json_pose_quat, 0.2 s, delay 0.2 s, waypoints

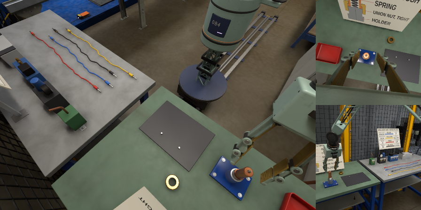R 866 469 157, 38 4 -93, 8 -100 -1, 72. Camera 1090 322 588, -40 -34 -85, -66 75 0
{"arm": {"position": [0.866, 0.469, 0.157], "rotation": [0.011, -0.981, -0.037, -0.192], "gripper": 0.072}}

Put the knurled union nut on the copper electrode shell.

{"arm": {"position": [0.925, 0.415, 0.160], "rotation": [0.006, -0.992, 0.039, -0.119]}}
